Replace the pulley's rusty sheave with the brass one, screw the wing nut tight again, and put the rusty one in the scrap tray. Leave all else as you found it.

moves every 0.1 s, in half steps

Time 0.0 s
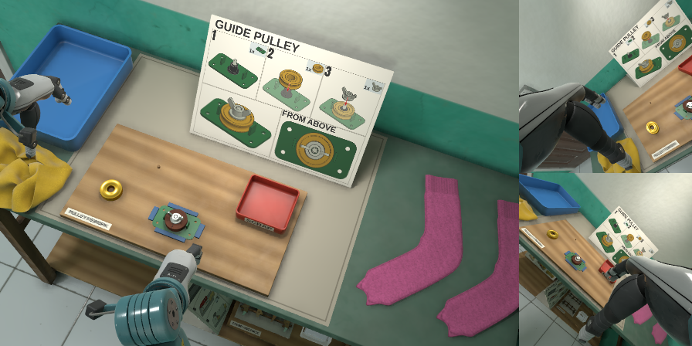C560 R479729325500600500531500595096t515488623i521606624m504606625e491735259 L421702390500600500469500405096t515512623i521394624m504394625e365705347

hold
B502497500
B506489500
B512478500
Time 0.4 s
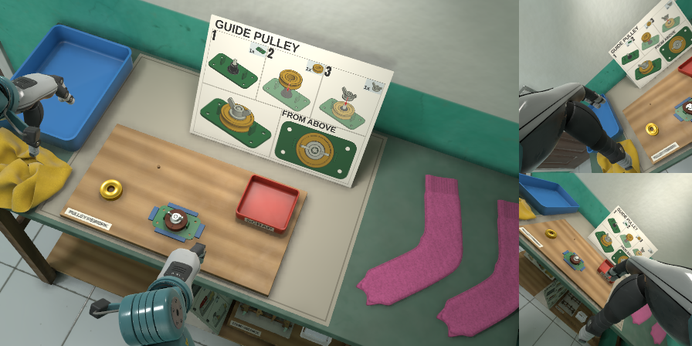C560 R482729325501600500531500595096t515488623i521606624m504606625e493735259 L424702390501600500469500405096t515512623i521394624m504394625e367705348

B518467500
B523459500
B527452499
B530448499
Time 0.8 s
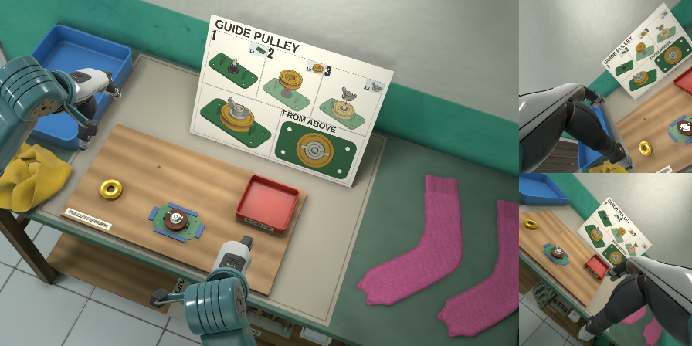C560 R504729329500600500531500595096t515488623i521606624m504606625e513735263 L446702394500600500468500405096t515512623i521394624m504394625e387705351

B531446500
B530446500
B528449500
B526454500
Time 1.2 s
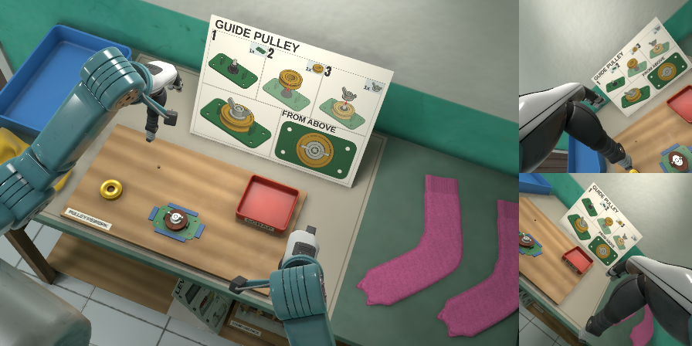C560 R532729334500600500531500595096t515488623i521606624m504606625e540735268 L473702399500600500468500405096t515512623i521394624m504394625e414705357

B522460500
B517469500
B512479500
B506490499
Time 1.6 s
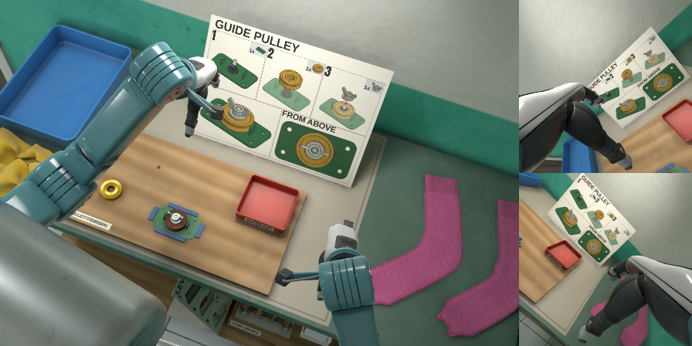C560 R546729337500600500531500595096t515488623i521606624m504606625e556735271 L488702402500600500468500405096t515512623i521394624m504394625e430705360

hold
hold
hold
hold
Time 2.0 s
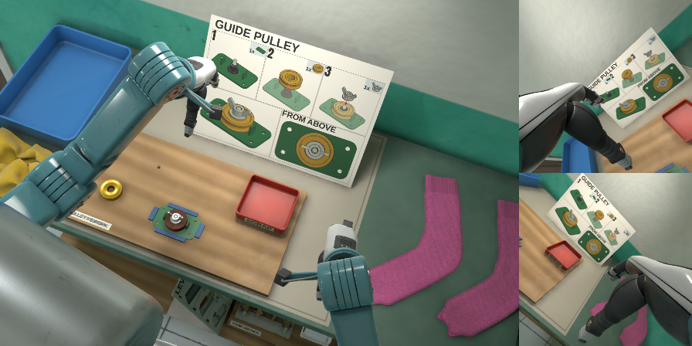C560 R545729337500600500532500595096t515488623i521606624m504606625e557735271 L487702402500600500468500405096t515512623i521394624m504394625e431705360

hold
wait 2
Rm500498500
Ri498500500m500481499
Ri496500500m500456485
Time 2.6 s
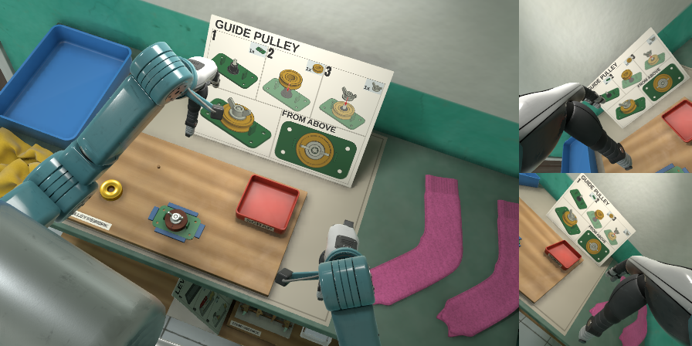C560 R545729337500600500532500595096t515488623i521606624m504601625e557735271 L487702402500600500468500405096t515512623i521394624m504394625e431705360

Ri495500500m501444462
Rm502457456
Ri498500500m502481467
Rm501495486
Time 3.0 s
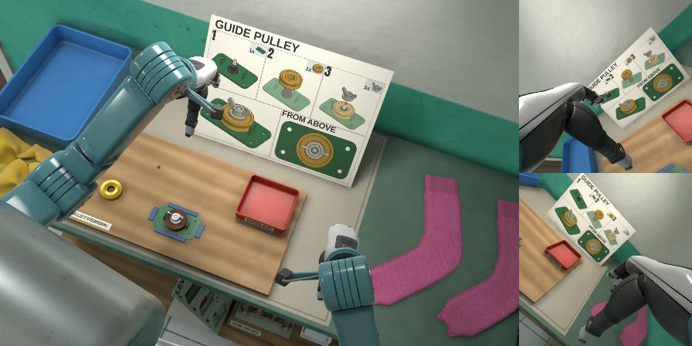C560 R545729337500600500532500595071t515488623i516604624m506544582e557735271 L487702402500600500468500405096t515512623i521394624m504394625e431705360

Rm501499493
Rm500500495
Lm500502500
Li498500500m500519499
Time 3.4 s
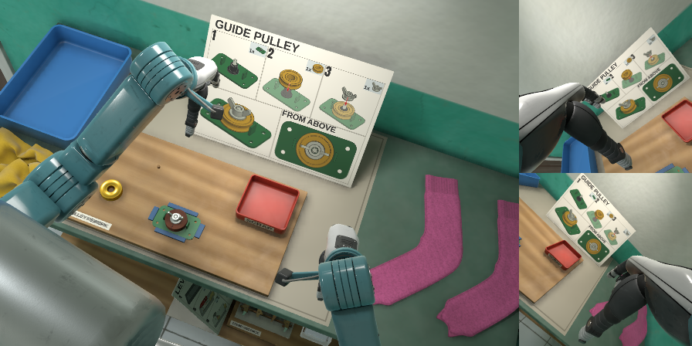C560 R545729337500600500532500595072t515488623i516605624m506544574e557735271 L487702402500600500468500405096t515512623i521394624m504394625e431705360

Li496500500m500544485
Li495500500m501556462
Lm502543456
Li498500500m502519467
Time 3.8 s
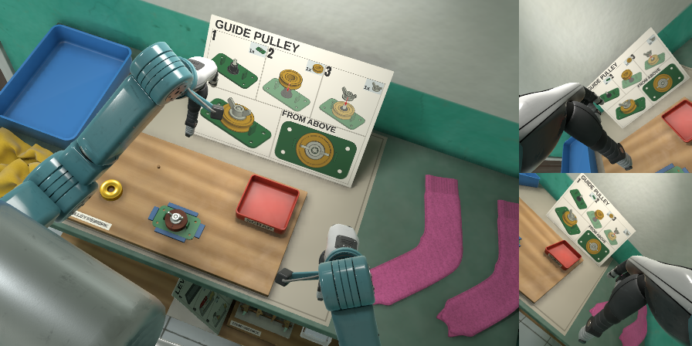C560 R545729337500600500532500595072t515488623i516605624m506544574e557735271 L487702402500600500468500405074t515512623i517395624m505452592e431705360

Lm501505486
Lm500501493
Li499501500m500500495
R493504503500498500500t500506501i499494501e505496497 L497508499499500498500t500494501i499506501
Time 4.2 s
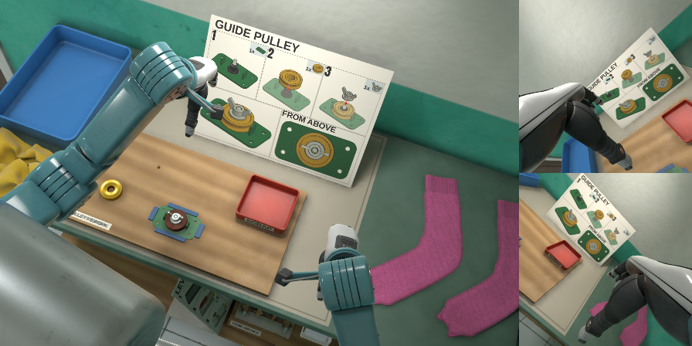C560 R545729337500600500532500595072t515488623i516605624m506544574e557735271 L487702402500600500468500405072t515512623i516395624m506457576e431705360

R483508511500496500500t500511501i499489501e514490497 L494524496497500495500t500489501i500511501e476518505
R465518524500492500500t500512501i500489501e521482501 L488550493496500487500t500488501i500514501e448538507
R445528538500486500500t500513500i500488500e524476508 L479576488493502481500t500487500i500513500e422558504
R431536545500482500500t500513500i500487500e509486522 L471596485490502476500t500488500i500513500e401568497
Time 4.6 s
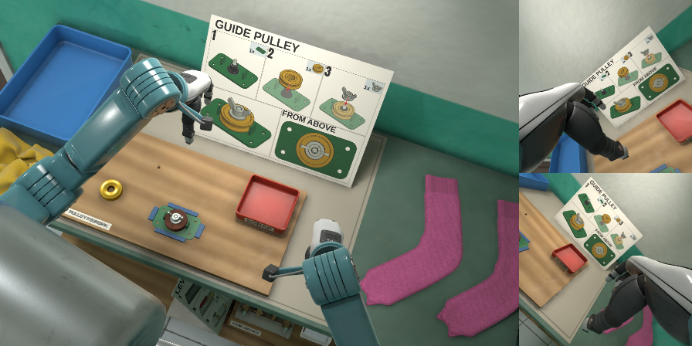C560 R538733342501600500526500597052t515501624i515592625m506544574e561732272 L485712400509600497468500405051t515499624i515410625m506456574e421713361

R422538546501480502500t500513500i500487500e484506536 L467604483490502474500t500487500i500512500e388568490
R417540549501480502500t500514500i500487500 L465606479489504472500t500486500i500513500e392568474
R416540552501480502500t500512500i500488500 L465606479489504472500t500488500i500512500e406572452
R416540552503480501500t500510500i500488500 L468604480489502472500t500490500i500511500e418570437
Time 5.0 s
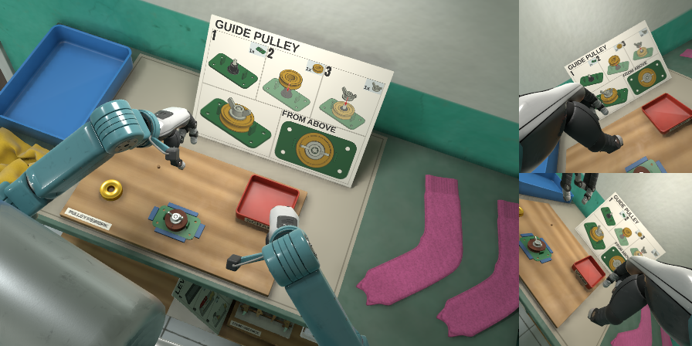C560 R523740351500600499513501599031t515515624i515578625m506544574e555734281 L479732396526596491466500406031t515485624i515424625m506456574e399728355

R417540549502480499500t500509500i500495500 L468604480490502474500t500491500i500505500
R418540551500480500500t500507500i500495500 L467604483490502474500t500496500
R417540554501480502500t500503500i500496500 L465606483490502474500t500491498i501512497m500500499
R420540554501480502500t500499500i500499500 L462602481490502476500t500499500i500502500m500500501
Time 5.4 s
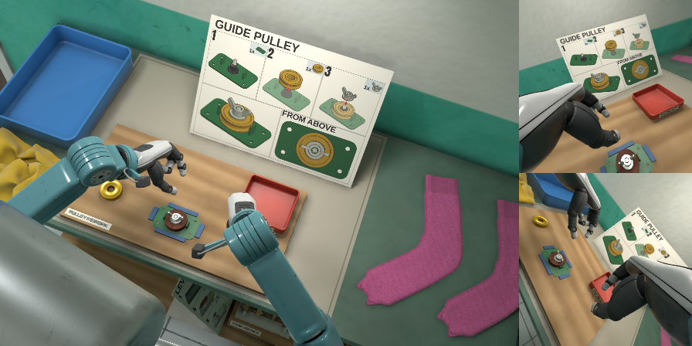C560 R503750363500600499497501600016t515525624i515569625m506544574e544737290 L472757392545587482464499407016t515475624i516433625m506456574e384739339

R422540554503480501500t501508498i501491498m500500499 L456590474493500481500t500495499i500505499m500500501
R422540554503480501500t500502500i500499500m500500501 L460566473497500488500t502484496i502513496m500500498
R420542550500480500500t500507499i500493499m500500499 L471540476t500498500i500502500m500500499
R422544546500482500500t500512497i501488497m500500497 L484518485t499504501i499494501m500500501
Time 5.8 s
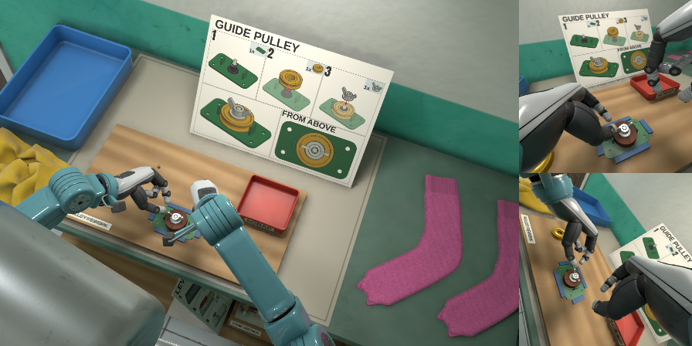C560 R486759374501600499482501598010t516529624i516565625m506544574e533738299 L465771386553582479464500407000t516464622i517444622m506456573e373742328

R426546545503488501500t499498500i499502500m500500501 L493506495i498489503m500500502
R443540534503494501500m500500502 Lm500500501
R464526522m500500502
R481514511t500496501i500504501
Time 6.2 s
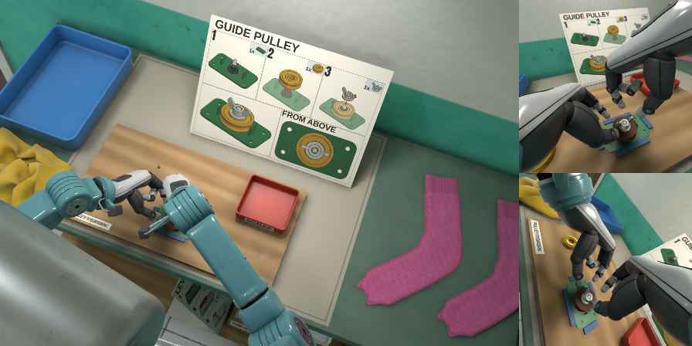C560 R473767381501600500476501597011t515528624i515565625m506544574e524737303 L464772385553582479464500407013t515473624i515433625m506456574e372742327

R494504505501500502500
R500500500
R502500499
hold
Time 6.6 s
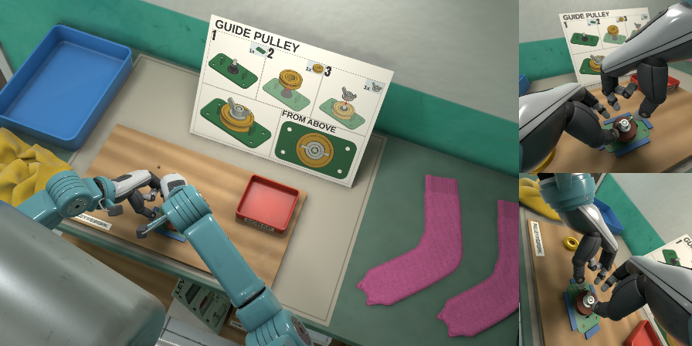C560 R472767382500600500476500597013t515527624i515567625m506544574e523737304 L464772385553582479464500407014t515474624i515433625m506456574e372742327

R500508500 L500508500
R501518502 L498518501
R501528502 L498532501
R500532500500498500500 L498542501
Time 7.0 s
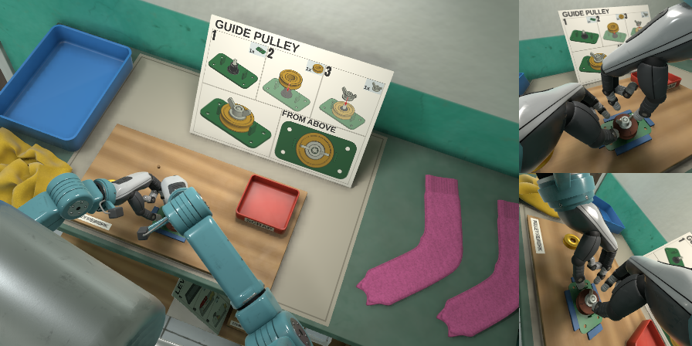C560 R472771382500600500476500597013t515527624i515567625m506544574e523738303 L464776385553582479463500407014t515474624i515433625m506456574e373743327

R499532498 L497540499
R499528498 L497526499
R499520498 L496518502
L496516502500500500500
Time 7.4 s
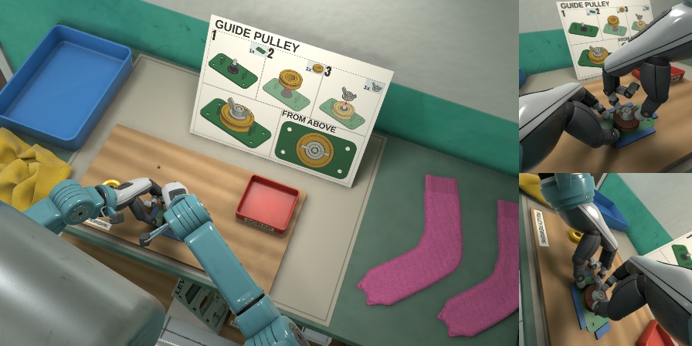C560 R472777381500600500475500597013t515527624i515567625m506544574e522739301 L463781386554582479464500407014t516474624i515434625m506456574e373743326

L496518502i500499500
hold
Li499498500
Li499497500
Li499498500
Lt498494499i500503500m500500499
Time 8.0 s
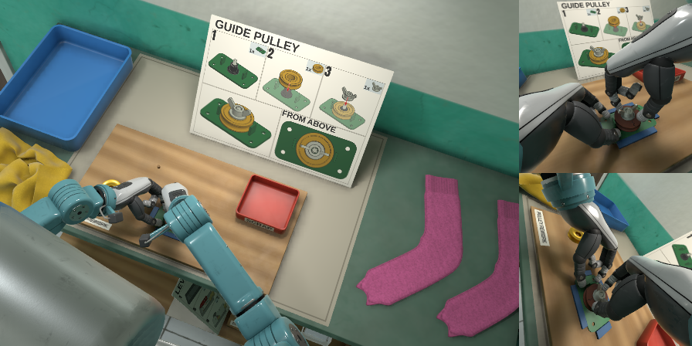C560 R472777381500600500475500597013t515527624i515567625m506544574e523739301 L463781386554581479463500407015t518475624i516434625m506456574e373743326

Lt498489498i500508499m500500497
R500500504 Lt499484496i502514496
Li501512497m500500497
Lt498495499i500504499m500500497
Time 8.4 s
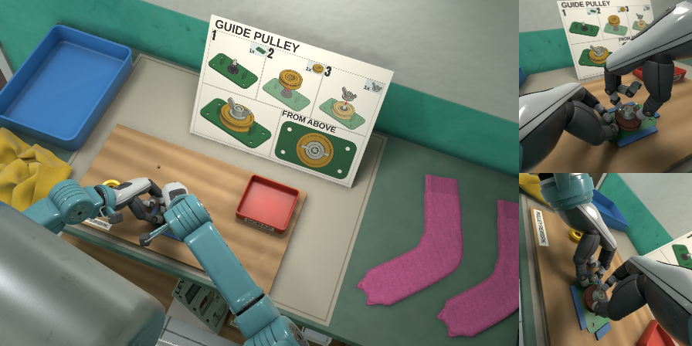C560 R472777382500600500475500597013t515527624i515566625m506544574e522739301 L463782386554581479463500407000t519465622i517446622m506456571e372743326

Lt497501501i499495502m500500497
Li499495502m500500497
R501502502500492500500t501503500i500497500 Lt496503501i498493502m500500497
R501500502500464500500t501505500i500496500 Lt496504501
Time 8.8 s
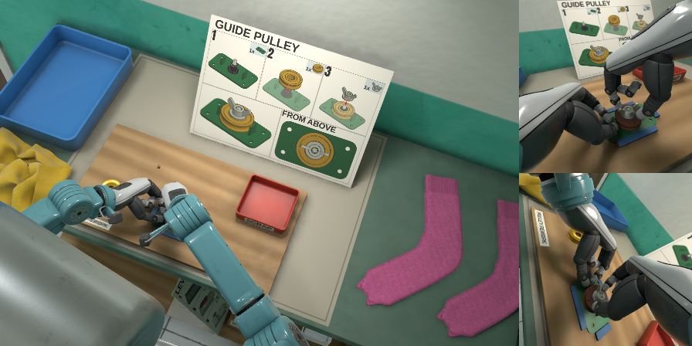C560 R472777382500600500473500596013t515527624i516566625m506544574e523739301 L463782386554581479463500407000t519465622i517445623m506456568e372743326

R502500504500436500500t500501500i499500500 Lt496505501i498493502m500500501
R504500503500418500500t501507498i501493498m500500499 Li499493502
R504500503498414501500t501516495i502485495m500500497 Lm500500503
R503500505498418501500t502524491i504477491 Li499493502
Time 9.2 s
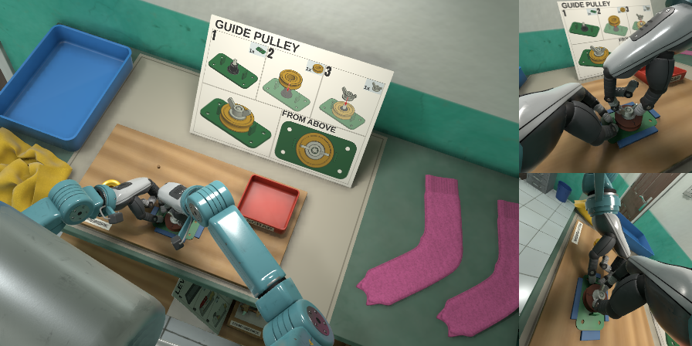C560 R472777382501600500427501569006t518532624i515562625m506544573e531732308 L463782386554581479464501407002t518466622i516443623m507456569e373743326

R503500505499426503500t500524491i504477491m500500497 Lt497505501m500500502
R501500502501432502500m500500497 Lt497505502m500500502
R497500499500438500500t494518493m500500497
R496498497500440500500t493516494i504479492m500500497 Lm500500502
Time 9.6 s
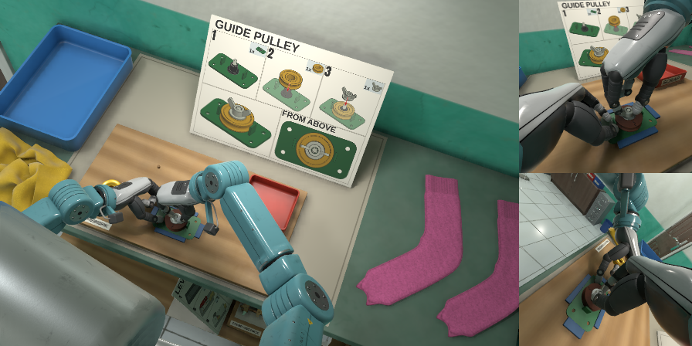C560 R473777383500600501405500531000t524537622i515561624m506544570e529724316 L463782386554581479464501407003t518467623i516442623m507456571e373743326

R498498496498448501500t493515495i504480493m500500497
R501498497497468499500t495514495i503482494m500500497
R499500498499488498500t498511496i502486495m500500497
Rt500507498i500490497m500500497
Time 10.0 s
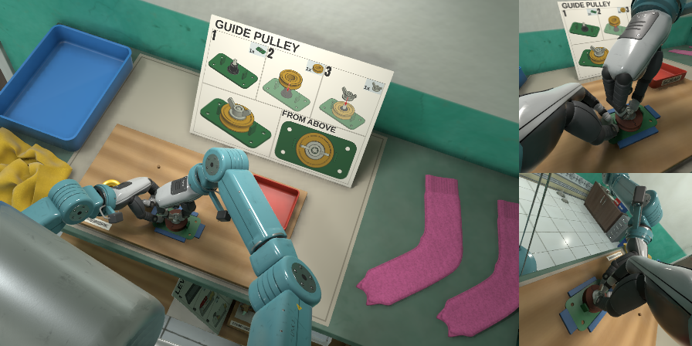C560 R472776382500600500400500501001t517536623i516560625m507544566e524720321 L463781386554581479464501407003t518467623i516441624m507456572e373743326

Rt501502500i500496499
Rt501500500i500499499m500501499
R503500501t500501500i500499500m500500501
R506498499501502502500t500501499i501500500
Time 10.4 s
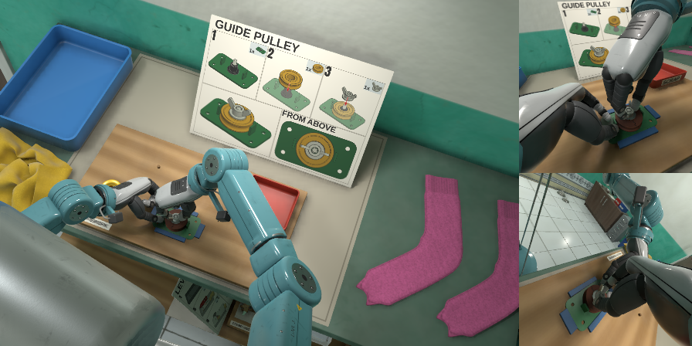C560 R472776382500600500400500501003t517535624i515562625m507544564e524720321 L463781386554581479464501407003t518467623i516441624m507456572e373743326

R520498495501506511500t500500499i501501500
R530500488501512520500t500498500
R531502481500514522500t500497500i501499499
R528504475502514521500t499492501i500499499m500500502
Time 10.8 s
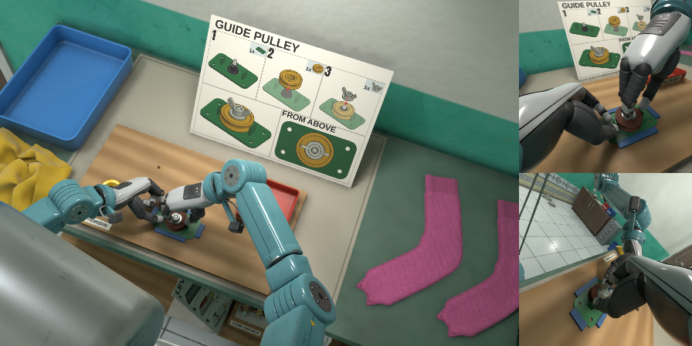C560 R476776379487599502401486509010t517533623i515573627m507544565e531725315 L463781386554581479464501407003t518467623i516441624m507456572e373743326

R528506475502514517500t499486501i501503498m500499505
R528506480502514513500t498485501i500506498m500500506
R526504490501514506500t499488500i501506498m500500506
R524500499501514502500i500503499m500500505
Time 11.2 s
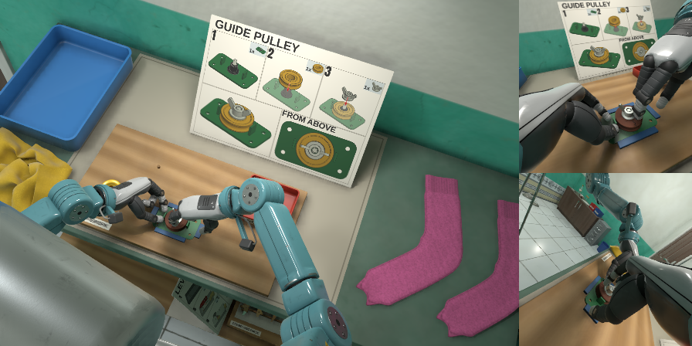C560 R481777376480598505404479519030t515518624i516582625m507543572e537730306 L463781386554581479464501407003t518467623i516441624m507456572e373743326

R520500510500516500500t500497500
R516500519500516500500i500497500
R508498525500514500500i499496500
R503498530500514500500i499496500
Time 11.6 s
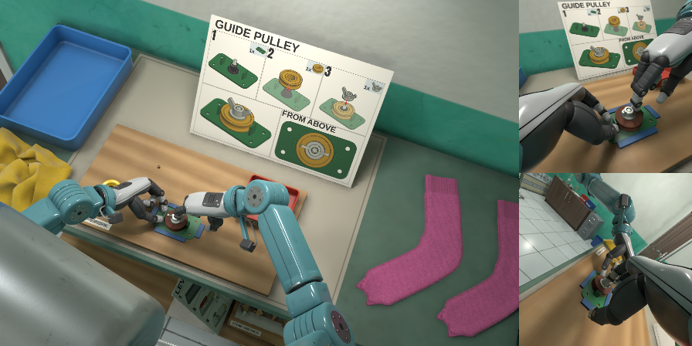C560 R483777379480598506406479528030t515516624i517579624m507543574e539731305 L463781386554581479464501407004t518467623i516441624m507456572e373743326

R494498529500516500500i498497500
R486500527500518500500i497499501
R478502519500516500500
R474502510500516500500i498503501
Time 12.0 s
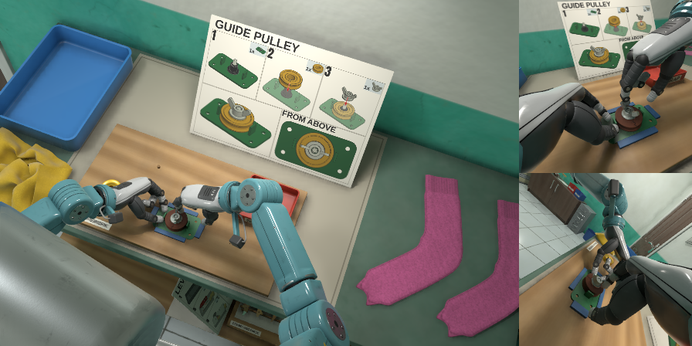C560 R480777383481598508410479539028t515516624i515574625m507543574e537731306 L463781386554581479464501407004t518467623i516441624m507456572e373743326

R472502498500514500500i499505501
R473502486500514500500i499506500
R478500477500514500500i500506500e512514474
R482500473500514500500i500506500
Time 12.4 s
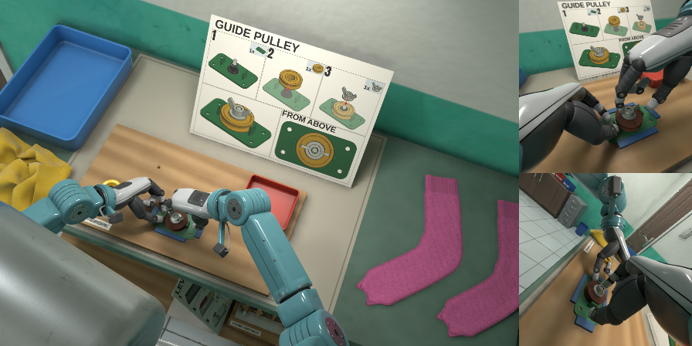C560 R476776380483598510415480548030t515516624i513578625m507543574e537733303 L463781386554581479464501407004t518467623i516441624m507456572e372743326

R490500469500514500500
R496500469501514502500
R506502471500514500500i502499500
R512502474498512501500
